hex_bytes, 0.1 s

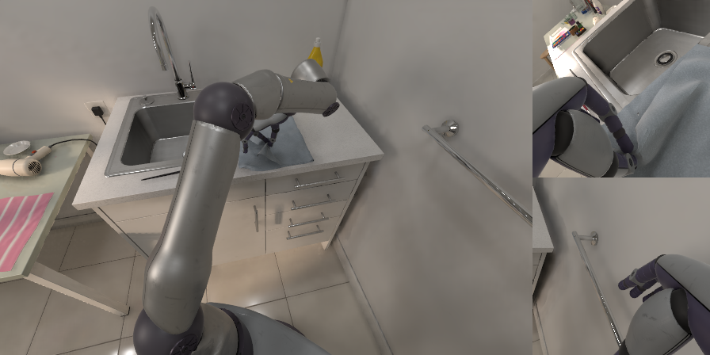R 409 217 192, 0 100 0, 62 0 78, 106, tips 16 -12 136, 28 115 137, 6 116 138, -18 116 134. L -3 474 572, 4 100 5, 100 -4 0, 30, tips 15 -36 138, 22 -47 128, 5 -116 138, -18 -116 134. Head 27 49. Camera 1442, 0 75 66, 100 0 0

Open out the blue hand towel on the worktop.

8008008008008008000008008008008008008008008008008008008008498227FF7F282A802DD9800800800800800800800800800800800800800800
